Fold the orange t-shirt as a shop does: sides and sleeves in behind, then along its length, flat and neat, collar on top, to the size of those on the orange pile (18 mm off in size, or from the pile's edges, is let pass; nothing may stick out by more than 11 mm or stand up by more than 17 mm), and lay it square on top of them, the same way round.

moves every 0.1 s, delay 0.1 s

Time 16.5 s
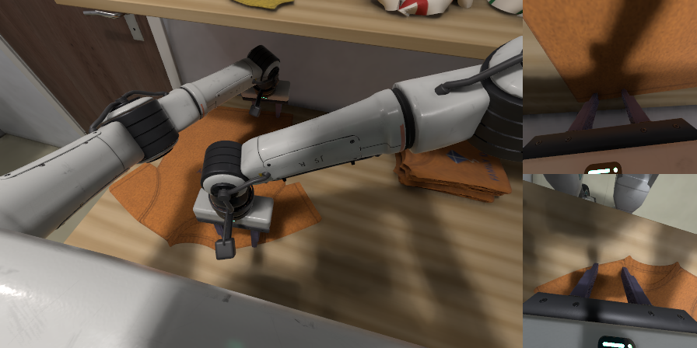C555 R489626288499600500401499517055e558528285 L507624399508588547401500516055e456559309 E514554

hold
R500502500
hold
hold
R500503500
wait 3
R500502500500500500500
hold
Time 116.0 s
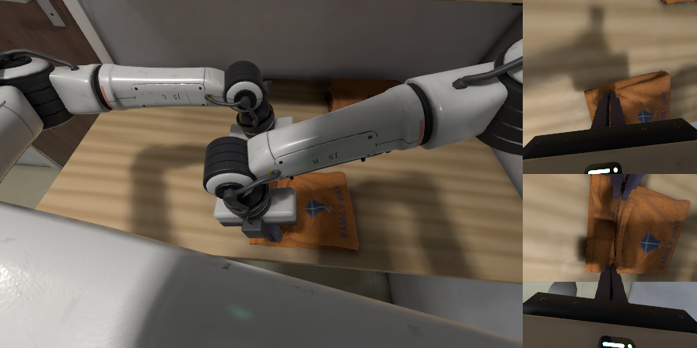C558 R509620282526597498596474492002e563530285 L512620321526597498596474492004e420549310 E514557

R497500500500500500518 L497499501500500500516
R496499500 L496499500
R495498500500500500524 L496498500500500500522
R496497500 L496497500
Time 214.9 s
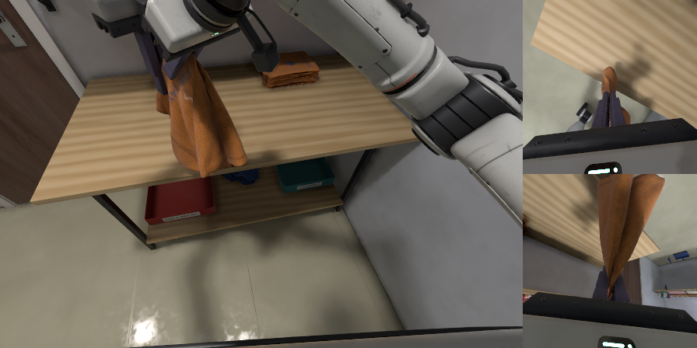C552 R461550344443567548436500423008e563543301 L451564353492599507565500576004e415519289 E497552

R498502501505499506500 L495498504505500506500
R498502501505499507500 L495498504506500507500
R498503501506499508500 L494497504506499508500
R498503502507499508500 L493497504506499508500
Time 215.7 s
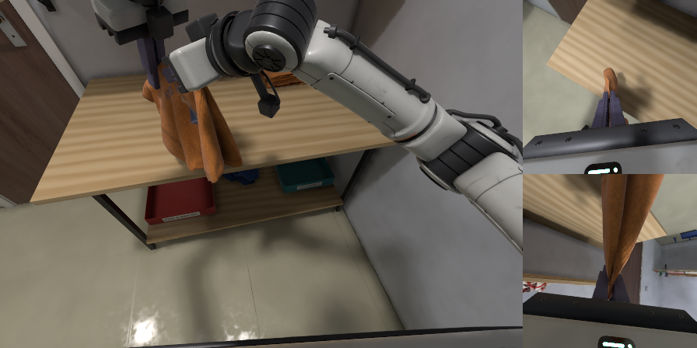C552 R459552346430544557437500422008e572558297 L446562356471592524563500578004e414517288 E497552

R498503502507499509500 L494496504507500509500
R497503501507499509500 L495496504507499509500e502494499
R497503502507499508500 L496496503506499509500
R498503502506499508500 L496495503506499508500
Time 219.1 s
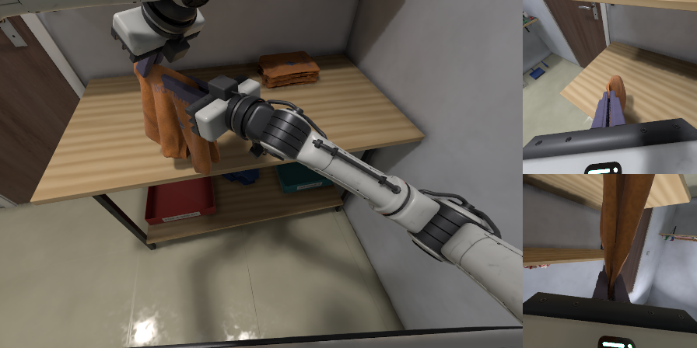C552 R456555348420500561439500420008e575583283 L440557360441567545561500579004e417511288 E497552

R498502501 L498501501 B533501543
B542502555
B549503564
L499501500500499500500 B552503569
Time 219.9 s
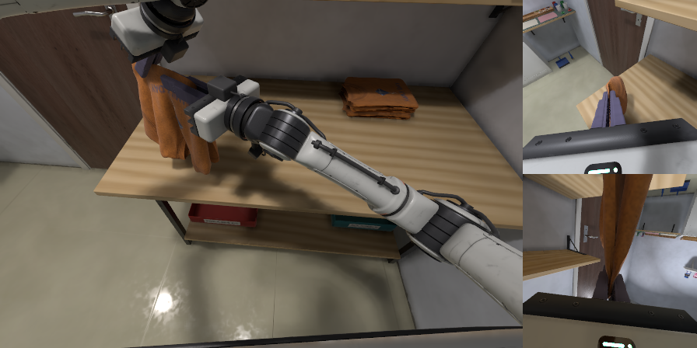C552 R456555348420500561439500420008e574583282 L440557360441567545560500580004e417510288 E497552

R501499499 L501499499 B528501537
B516501523
L502498499
R502499498 L502498499
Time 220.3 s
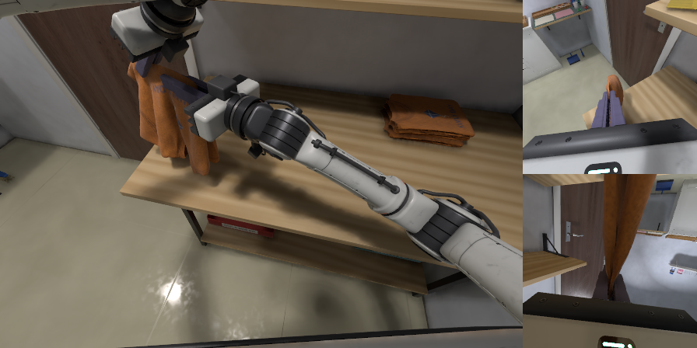C552 R456555348420500561439500420008e575583282 L440557360441567545560500580004e417510287 E497552

hold
hold
hold
hold
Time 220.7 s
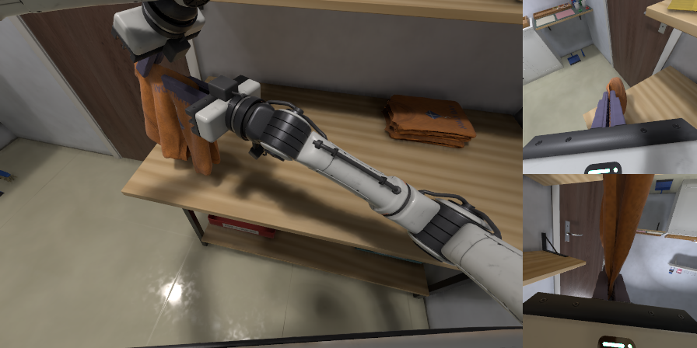C552 R456555348420500561439500420008e575583282 L440557360441567545560500580004e418510288 E497552

hold
hold
hold
hold
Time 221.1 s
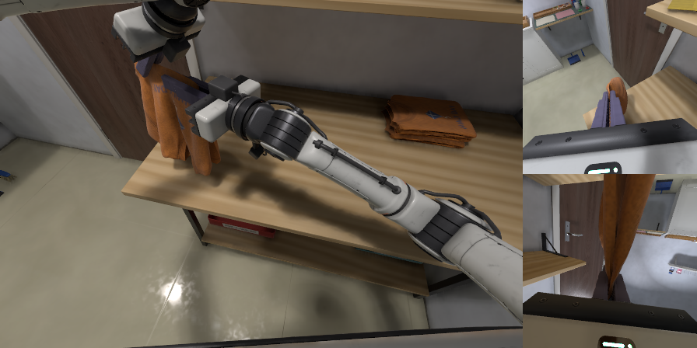C552 R456555348420500561439500420008e575583282 L440557360441567545560500580004e418510288 E497552

hold
hold
hold
hold
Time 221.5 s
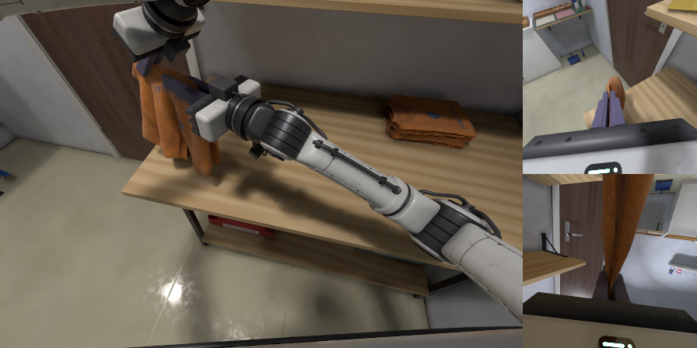C552 R456555348420500561439500420008e575583282 L440557360441567545560500580004e418510288 E497552

hold
hold
hold
hold
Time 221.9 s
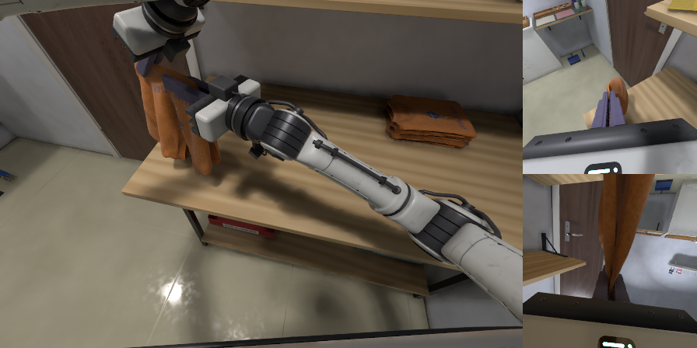C552 R456555348420500561439500420008e575583282 L440557360441567545560500580004e418510288 E497552

hold
hold
hold
hold
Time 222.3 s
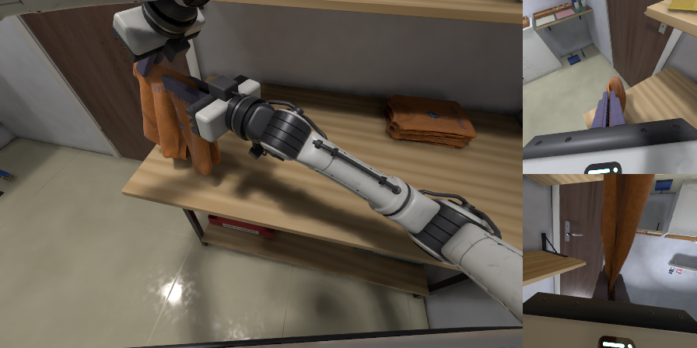C552 R456555348420500561439500420008e575583282 L440557360441567545560500580004e418510288 E497552

hold
hold
hold
hold
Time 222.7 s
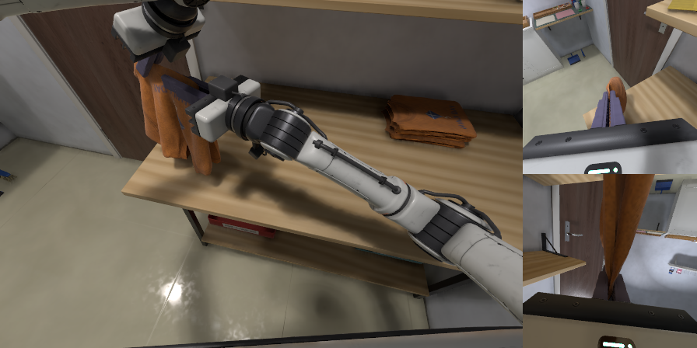C552 R456555348420500561439500420008e575583282 L440557360441567545560500580004e418510288 E497552

hold
hold
hold
hold
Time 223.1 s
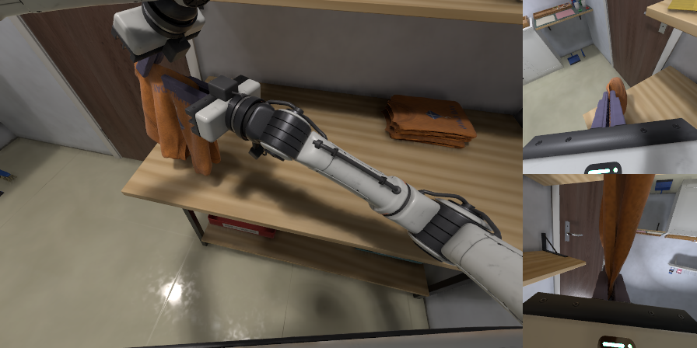C552 R456555348420500561439500420008e575583282 L440557360441567545560500580004e418510288 E497552

hold
hold
hold
R499500498500502500500 L501501500500503500500
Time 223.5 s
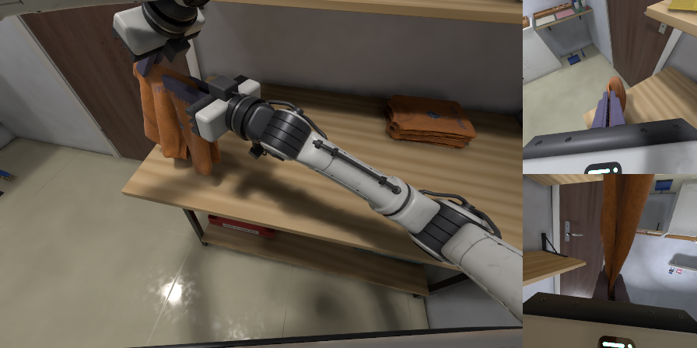C552 R456555348420500561439500420008e575583282 L440557360441567545560500580004e418510288 E497552

R499500497500505500500 L502501499500506500500
R499500496500506500500 L502500499500506500500
R499500496500506500500 L502500500500506500500
R500501497500507500500 L503501501500507500500
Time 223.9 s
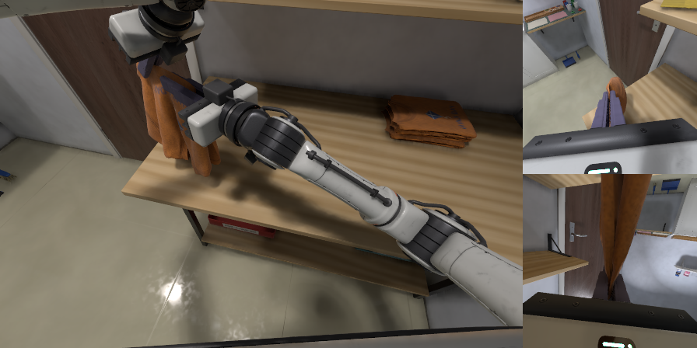C552 R456555347425500566434500425008e571587280 L441557360444567549567500575004e415510287 E497552

R500501497500508500500 L503501501500507500500
R499500497500508500500 L503500500500507500500
R500501497501508500500 L504500500500508500500
R500502497501508500500 L504501500500509500500
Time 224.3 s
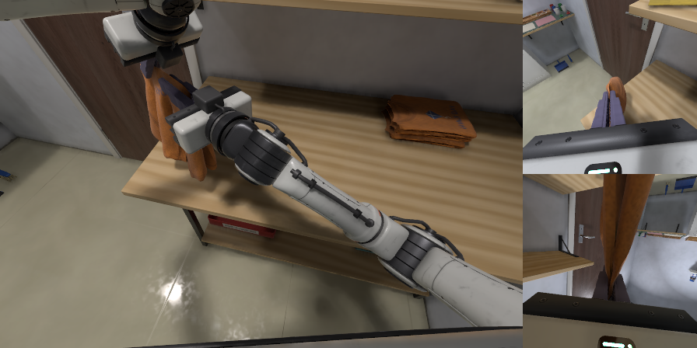C552 R456556346433500574426500433008e564592275 L442558360450567555574500567004e411510286 E497552

R500502496500508500500 L505502501500509500500
R500502497500508500500e478510484 L505502501500508500500
R500502497500509500500 L506502501500509500500
R501502498500510500500 L506503501500509500500
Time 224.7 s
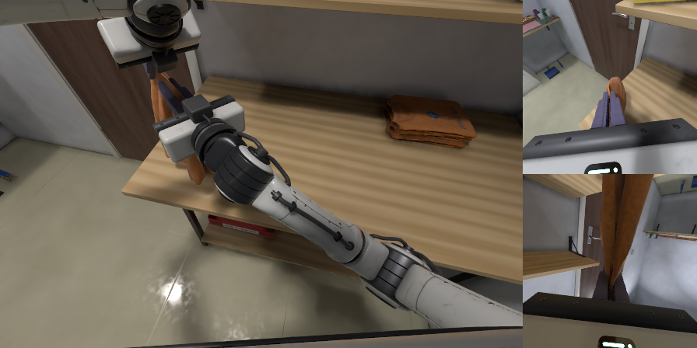C552 R456557344443500582418500443008e555597269 L444559360457567561582501557004e407511284 E497552

R501503498500509500500 L506503501500509499500
R502503498500509501500 L506503501500510500500
R501503498500510500500 L507503501500510500500
R501504498500510500500 L508504501500510500500
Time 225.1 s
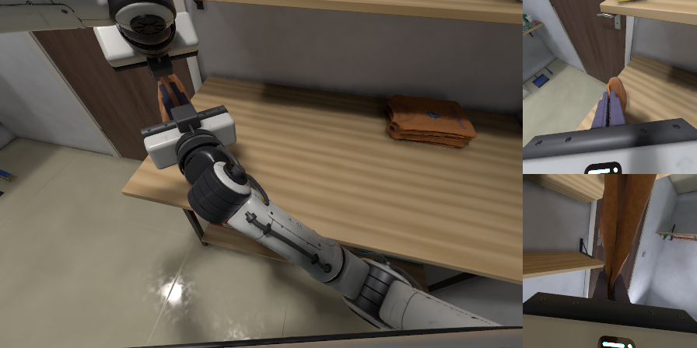C552 R456558343455500589411500455008e547599263 L447560361467567567590501544004e403512282 E497552

R502505498500510500500 L508505501500510500500
R502504499500510500500 L508505501500510500500
R502505499500511500500e487497497 L509505502500510500500
R506509499500511501500e493496503 L513508502500510500500
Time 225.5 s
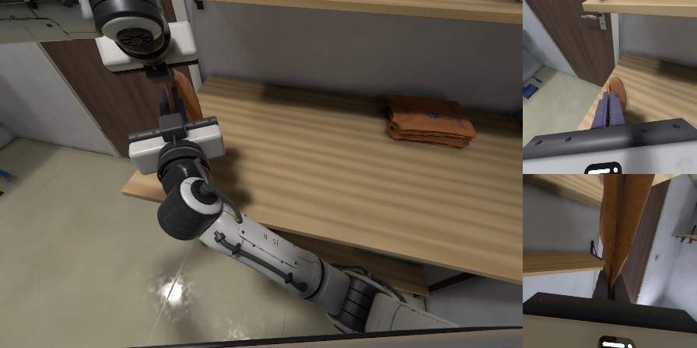C552 R457560343469500595405500469008e539600258 L451562361477567571595501530004e400514280 E497552

R510512500500511502500e496499501 L517513501500510500500
R515517500499511503500e501500502 L522517500500511500500
R519521499499511504500e505501500 L526521500500512501500
R524524499499511504500 L530524500500511501500
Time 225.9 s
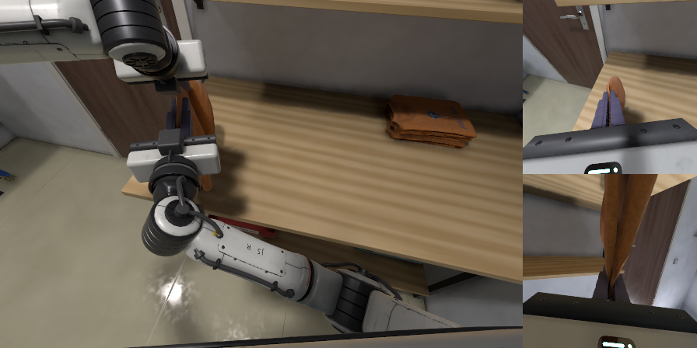C552 R462566342484500599401496484008e538599259 L459568362488567573599501515004e399516280 E497552

R526527498499511505500 L532526499500510501500
R527528498500510506500e511507494 L533527498500510502500e516509511
R527527498500509506500e514507495 L533527497500509502500e518509511
R527525497500508506500e512507492 L531525497500508502500e518511511
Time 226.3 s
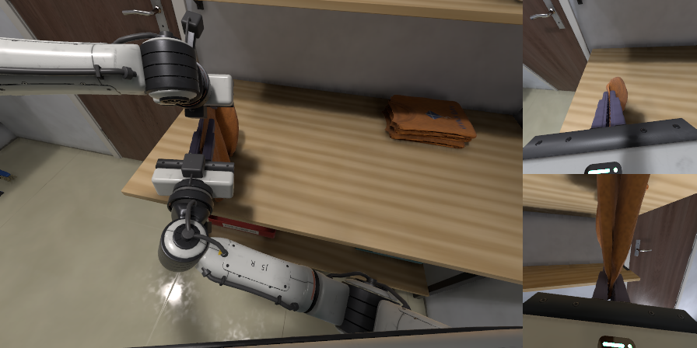C552 R474578341499500600401488499008e542602256 L473580361497567574600504500004e405521285 E497552

R524524496500507506500 L529523496500507501500e518511510
R523522496500506507500 L526521495501506501500
R523520496500505507500 L525521495501505502500
R523520496500505507500 L525520495500504502500
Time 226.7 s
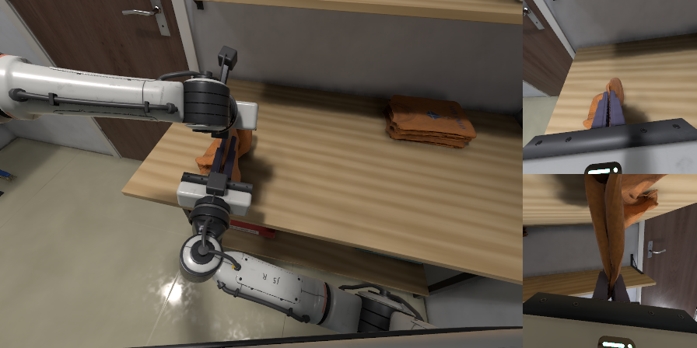C552 R484588340509500600403478508008e548605252 L486590359503566575599507491004e413526289 E497552

R523520495501505507500 L525519495500504502500
R522519495501504507500 L524519495500504502500
R522519495501504508500 L524518496500504502500
R522517496501504508500 L524518495500504502500
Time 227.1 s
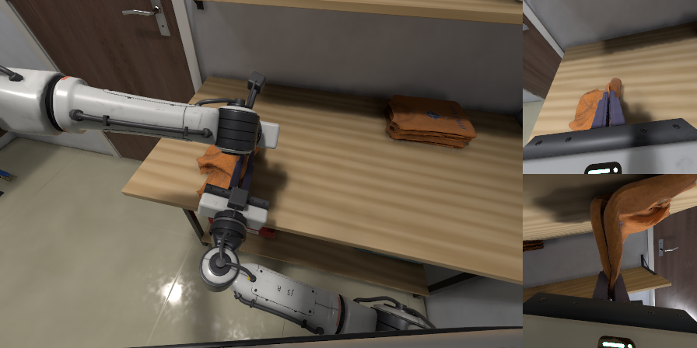C552 R494596338514500599406468514008e554607248 L496598357505566575598510485004e422530293 E497552

R522517496501503508500 L523517495501503502500
R522516496501502508500 L523516495501502501500
R522515495501502508500 L523514496500502501500
R521514496502502508500 L522514495500502502500
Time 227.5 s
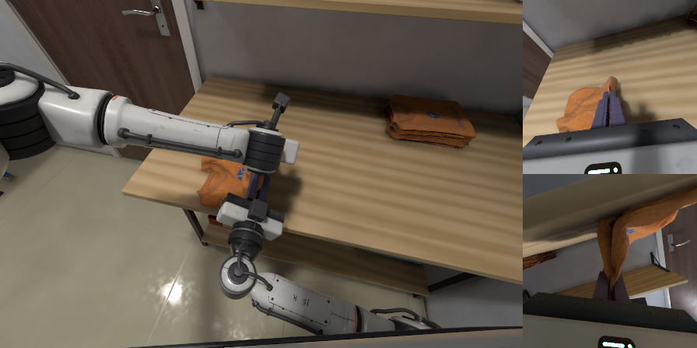C552 R504604336518500598411457516008e561609244 L507606355506566575597512482004e431536295 E497552

R521514496502502507500 L521514495
R520513496501502507500 L520513496501501501500
R520512496501502507500 L520511496
R519511496502501507500 L520511496500502501500
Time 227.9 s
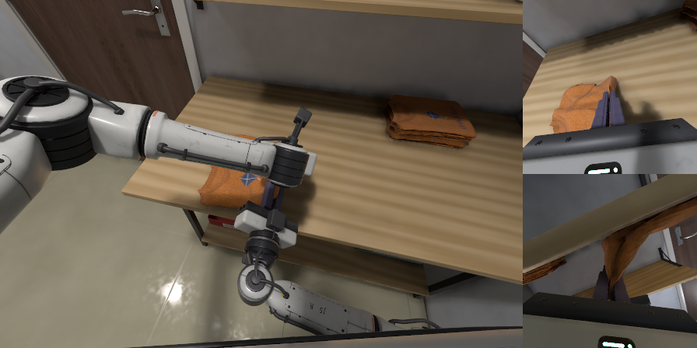C552 R513610334520500598417447517008e568610240 L516612354505566575597515480004e441540295 E497552

R519511496502501507500 L519511496
R519510496501501507500 L518510496500501501500
R518509497501501507500 L518509496
R517509497501501507500 L518508496
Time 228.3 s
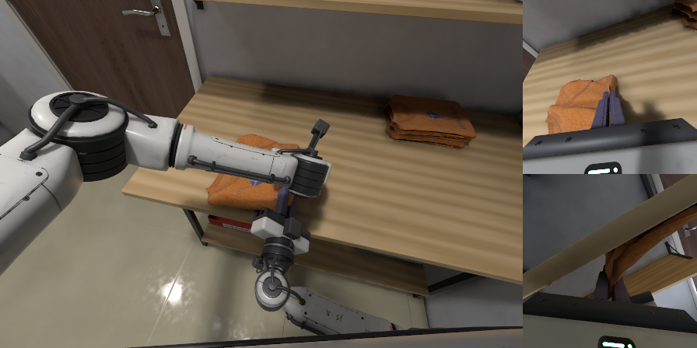C552 R521614332521500598423438517008e575609237 L524616352505566575596516479004e450544294 E497552

R516508497501500507500 L517508497500501501500
R516507497501500506500e516497498 L515507497
R514507497501501505500 L513506497
R508504498501501503500 L508504498
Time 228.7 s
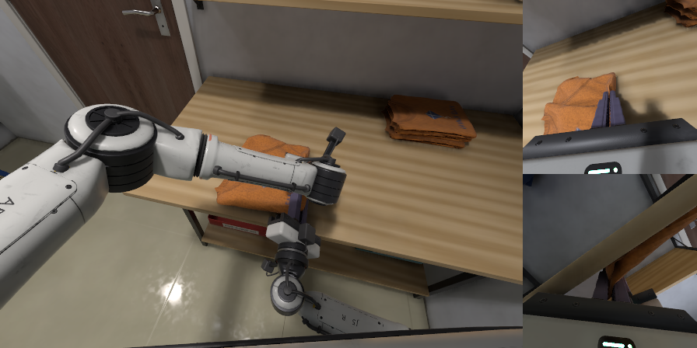C552 R528618331522500598430431516008e581608235 L531620350505566575596517478004e458547293 E497552

hold
R500500500500500501500
R500500500
hold
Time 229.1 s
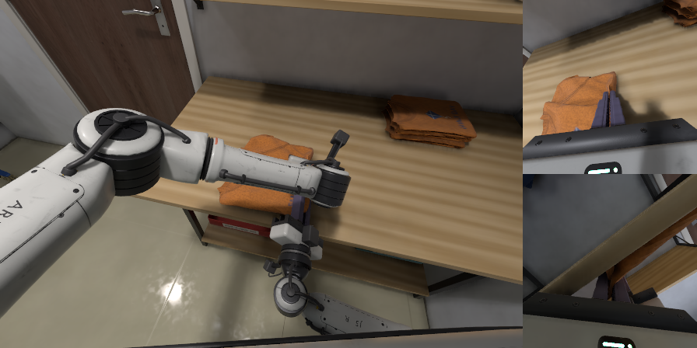C552 R530618331522500598431429516008e583608234 L533620350505566575596517478004e460548292 E497552

hold
hold
R500500499
L500500499
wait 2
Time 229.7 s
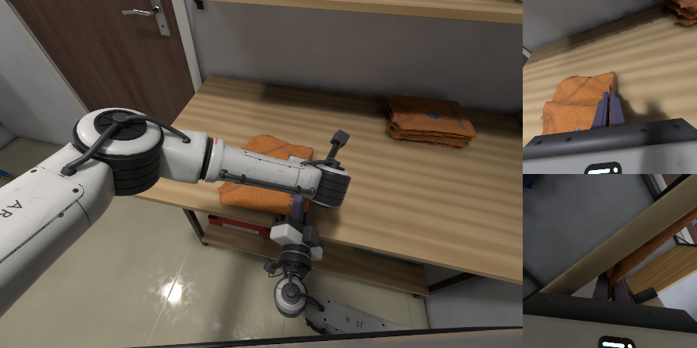C552 R530618330522500598431429516008e583608234 L533620350505566575596517478004e460548292 E497552

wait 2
R500499500500500500520 L501499500500500501531
R500498500
R500497500 L500498500500500500500
R500496500 L499498500
